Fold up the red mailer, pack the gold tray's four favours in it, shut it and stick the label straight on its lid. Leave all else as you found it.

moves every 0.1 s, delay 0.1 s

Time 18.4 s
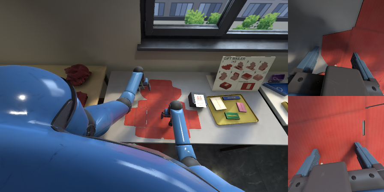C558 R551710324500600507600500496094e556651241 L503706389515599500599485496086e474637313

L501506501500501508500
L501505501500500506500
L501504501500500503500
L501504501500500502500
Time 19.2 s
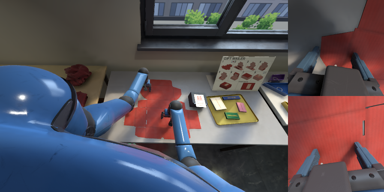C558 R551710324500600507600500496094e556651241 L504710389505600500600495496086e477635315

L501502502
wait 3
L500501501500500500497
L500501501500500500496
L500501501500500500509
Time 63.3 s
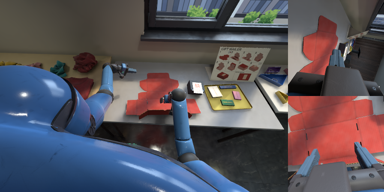C558 R545676342499593537600501502094e554650246 L485672414587541526542409501000e448631322

R500525500e500521499 L500525500e500519502
R500525500e500520499 L500524500e500518502
R500521500e500519500 L500521500e500519501
R500518500e500520501 L500519500e500519500
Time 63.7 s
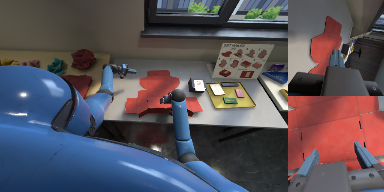C558 R545677342499593537600501502094e554650245 L485674413587541526542409501000e448630322

R500518499e500520501 L500518500e500520500
R500519500e500520500 L500519500e500520500
R500520500e500520500 L500520500e500520500
R500520500e500520500 L500520500e500520500
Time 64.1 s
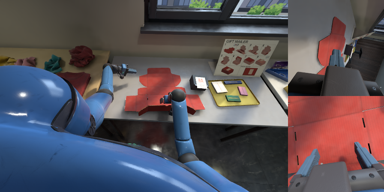C558 R545677342499593537600501502094e554651245 L485674414587541526542409501000e448631322

R500519499e500520501 L500519500e500520500
R500516499e500520501 L500516499e500521499
R500510500e500517503 L500511499e500520498
R500504500
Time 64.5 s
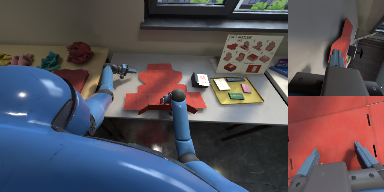C558 R545676342499593537600501502094e554650246 L485673413587541526542409501000e448631321

hold
hold
hold
hold
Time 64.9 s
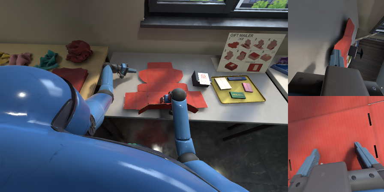C558 R545675342499593537600501502094e554650246 L485672413587541526542409501000e448631321

R500502500
R500504500
R500505500
R500505500500500499500
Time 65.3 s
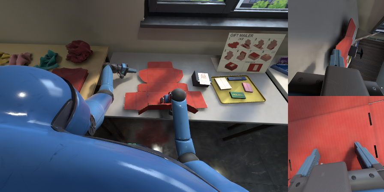C558 R545676342499593537600501502094e554650245 L485672413587541526542409501000e448631321

R500505500
R500505500
R500505500
R500505500
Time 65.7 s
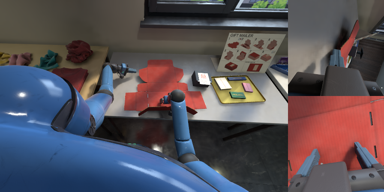C558 R545679342500593537600500502094e554650245 L485672413587541526542409501000e448631321

R500506500
R500507500
R500508500
hold
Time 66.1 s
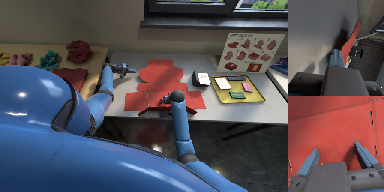C558 R545679343499592538600500502093e554650245 L485672414587541526542409501000e448631322

hold
L503506501
R501509500 L507511500
R501510500 L510508501499499500500
R501511500 L512504502
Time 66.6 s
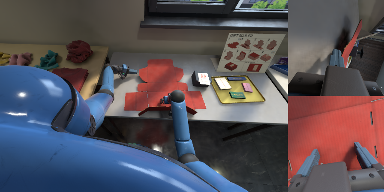C558 R546679343499592538600500502093e554650245 L487675414587541526542409501000e449631322

R500512499 L515501502500500499500
L517501502
L518500502500500498500
L519498502500500498500
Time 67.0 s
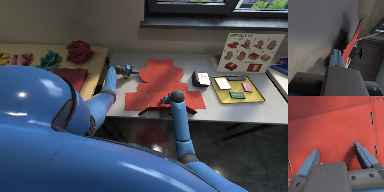C558 R546679343499592538600500502093e554650245 L493675414588540527541409501000e451631322

L517497501500500498500
L516495499500501497500
L517492495499502496500
L518490492498503495500
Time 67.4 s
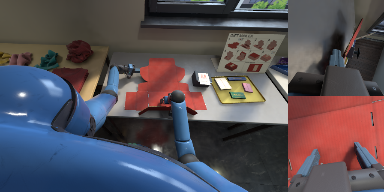C558 R546679342500592538600500501093e554650245 L499671414590536526537407501000e454632322

L517489490498503495500
L516488487499504495500
L515490485499505494500
L513491484498505495500
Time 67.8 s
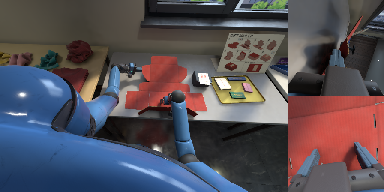C558 R546679342500593538600500501093e554650245 L504665411593529522529404501000e455633320

L512492482498505496500
L512494480499505496500
L511496478499506496500
L508493480499505496500
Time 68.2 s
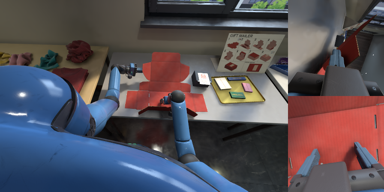C558 R546679342500593538600500501093e554650245 L507660402596522515522402501000e456638314

L504493482499505497500
L503497482499505498500
L502501482499504499500
L502504482499503499500
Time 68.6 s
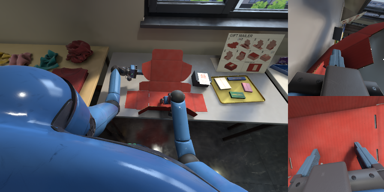C558 R546679342500593538600500501093e554650245 L508657394598519509519402500000e456641311

L502505482499503500500
L502506482499504500500
L501507483499504500500
L501508483499503500500
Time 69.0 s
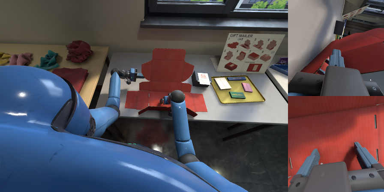C558 R546679342500593538600500501093e554650245 L509659385598519504519402501000e457645304

L501508484499503501500
L502508486499503501500
L502509486499503501500
L502509486499503502500
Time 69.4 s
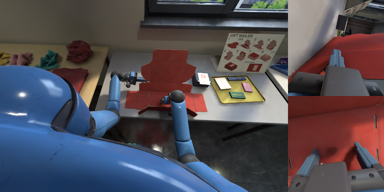C558 R546679342500593538600500501093e554650245 L509661379598519501519402501000e457647299

L503511486499503503500
L503513487499503503500
L503514491
hold
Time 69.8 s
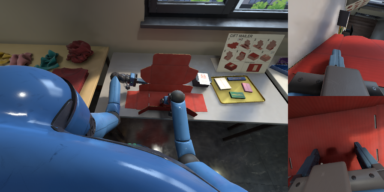C558 R546679343500592538600500501093e554650246 L509661375598521499521402500000e457648297

hold
L503514499
hold
L502511500
L501508500
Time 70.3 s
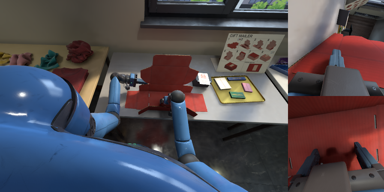C558 R546679343500592538600500501093e554650246 L509661375598519498519402500000e457648297

L501505501
L501501502
L500497503
L500494503500501501500
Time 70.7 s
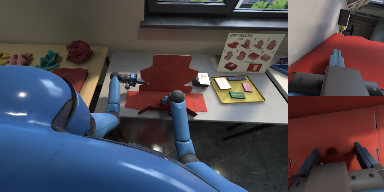C558 R546679342500593538600500501093e554650245 L509660374598522498522402501000e457648296

L501491504500503500500
L503490505499506499500
L504490505499509498500
L506492504499510497500
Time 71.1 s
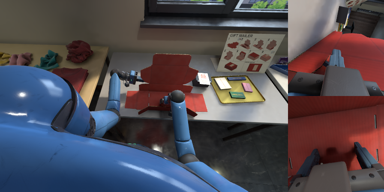C558 R546679342500593538600500501093e554650245 L510656376597521490521402499000e457645303

L508495503498508498500
L509498501498506499500
L511500499499504500500
L513501499500503500500
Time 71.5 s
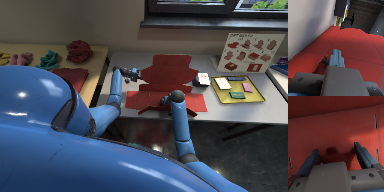C558 R546679342500593538600500501093e554650245 L512654376596518480519402499000e458642308

L512502498
L508502498
L507502496
L507502495499500501500
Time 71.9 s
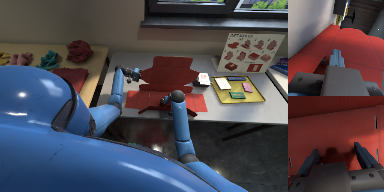C558 R546679342500593538600500501093e554650245 L516653375596518478518402499000e460642308

L503502493
L500501492
L499502491
L499502491500500501500
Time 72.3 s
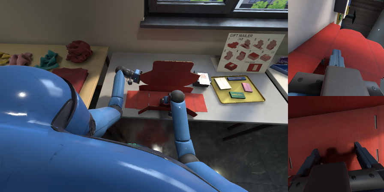C558 R546679342500592538600500501093e554650245 L517654371596519478519402499000e460644305

L500502491
L500501492
hold
hold
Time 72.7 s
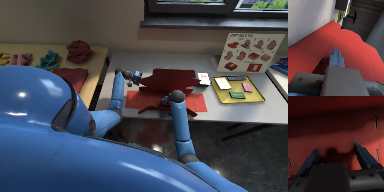C558 R546679342500592538600500501093e554650245 L517654367596520479520402499000e460646300

L500501501
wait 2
L500504501
L501507500499501501500
L501510500499501502500
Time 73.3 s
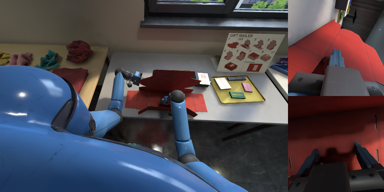C558 R546679342500592538600500501093e554650245 L517654367596520478520402499000e460646300

L501511499500500502500
L501511498500500503500
L501511498500501503500
L501511498500500504500
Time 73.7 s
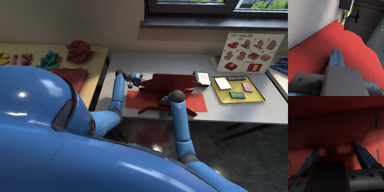C558 R546679342500592538600500501093e554650245 L517658366595523478524403499000e460647299

L501512498500500505500
L501512497501499506500
L502511496501499507500
L502510495500499508500
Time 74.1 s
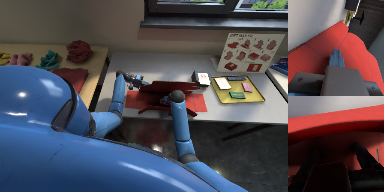C558 R546679343500592538600500501093e554650245 L517662364593531479531405498000e460648298

L502509494501498509500
L501509494501498508500
L501508494501499507500
L501508495500499506500
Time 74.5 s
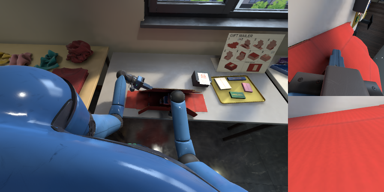C558 R546679343500592538600500501093e554650245 L517664361589542482542409498000e461649294

L501508496500499504500
L501507498
hold
L501505500499500501500
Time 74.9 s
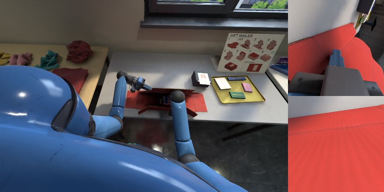C558 R546679343500592538600500501093e554650245 L517666360587546483546411497000e461650291

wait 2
L501506498500500502500
L501508497500500504500
L500509497500499504500
L500510497500499504500
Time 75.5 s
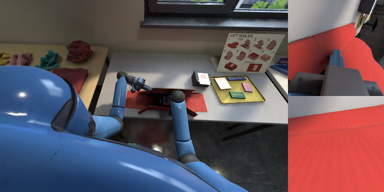C558 R546679342500592538600500501093e554650245 L517666359586548484548412497000e461650290

L500511496500499505500
L500512496500499505500
L500512496
L500513497500500503500
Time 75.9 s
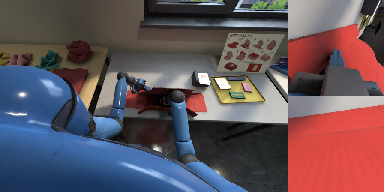C558 R546679343500592539600500501093e554650245 L517667358585552487552414497000e461651288

hold
L500511498499500503500
hold
hold
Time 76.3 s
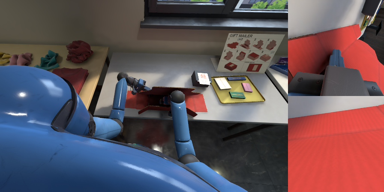C558 R546679343500592539600500501093e554650245 L517668358584552488552415497000e461651288

hold
hold
hold
hold
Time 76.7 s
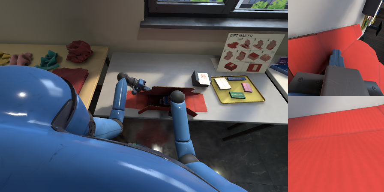C558 R546679343500592539600500501093e554650245 L517668358584553488553415497000e461651287

hold
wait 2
L500505502499501501500
L500501504498502500500
L500499507498503499500
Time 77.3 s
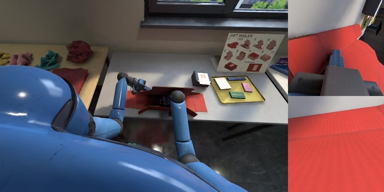C558 R546679343500592539600500501093e554650245 L517668358584552486552415498000e461651289

L500498508499502498500
L499497510499502497500
L498497511499502496500
L498496513499501495500
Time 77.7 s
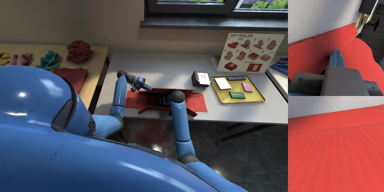C558 R546679343500592539600500501093e554650245 L517666361586548482548412498000e461650292

L498497514499500495500
L497499514500500495500
L496501512500500496500
L494503512500500497500
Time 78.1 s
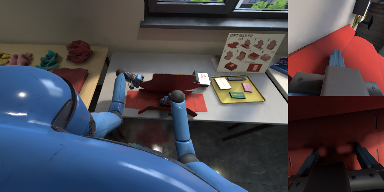C558 R546679342500592538600500501093e554650245 L516664366590541482541409498000e461648297

L492505511500500498500
L490506510500499498500
L489507511
L488507509500499500500
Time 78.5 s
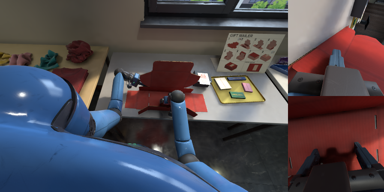C558 R546679342500592538600500501093e554650245 L512666370591537483537407498000e459646301

L489507507501498500500
L489507507501497501500
L489507507501497502500
L489507507501497502500
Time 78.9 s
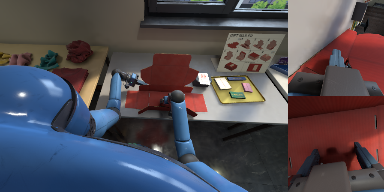C558 R546679342500592538600500501093e554650245 L507668373591538486538408498000e457645302

L489508507501497501500
L490508507501497501500
L491507507501497502500
L492506507501497502500
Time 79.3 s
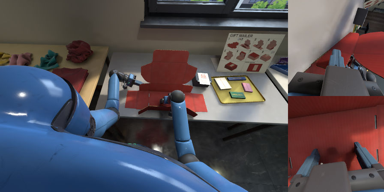C558 R546679342500592538600500501093e554650245 L502671376591540491540408498000e456646302

L493506508501498502500
L494507508501498502500
L495506507501498502500
L497504504
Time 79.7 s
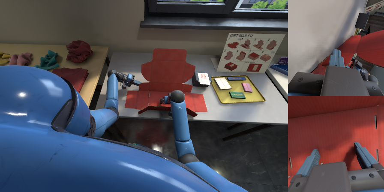C558 R546679342500592538600500501093e554650245 L499673378590543495543410498000e455645302

L499502502500500501500
hold
hold
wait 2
L501502503
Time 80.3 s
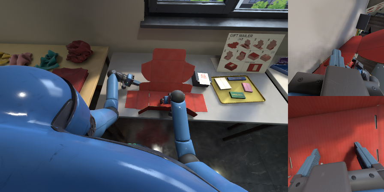C558 R546679342500592538600500501093e554650245 L498674379590544495544410498000e455645302

hold
L500502502
hold
hold
L500499497
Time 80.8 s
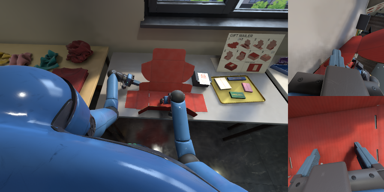C558 R546679342500592538600500501093e554650245 L498674379590544495544410498000e455645303

L500497492500500502500
L501496490500500503500
L502495490500500503500
L502495490500499504500
